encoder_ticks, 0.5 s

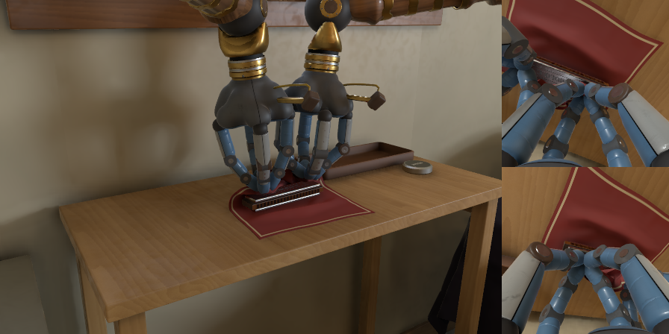R joints -1 34 -83 74 39 -75 -13, 448 225 811, -5 12 -99, 4 99 12, 4, tips 0 -14 175, 10 -1 172, 0 10 173, -11 0 174. L joints -76 -43 49 108 36 -73 27, 416 316 811, 4 -12 -99, -100 2 -5, 3, tips 0 11 180, 13 -1 181, -2 -12 180, -9 0 178. Torso joints 579. Base. Camera -301 459 1059, 94 -16 -29, -17 -98 -1
2038,2439,1109,2891,2490,1198,1901,4,0,-14,175,10,-1,172,0,10,173,-11,0,174,1179,1562,2606,3275,2462,1218,2350,3,0,11,180,13,-1,181,-2,-12,180,-9,0,178,579,0,0,2048

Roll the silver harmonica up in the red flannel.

1946,2491,1164,2779,2599,1124,1864,45,0,-32,179,31,0,179,0,31,179,-32,0,179,1098,1579,2691,3218,2536,1089,2334,46,0,32,179,33,0,179,0,-33,179,-32,0,179,579,0,0,2048
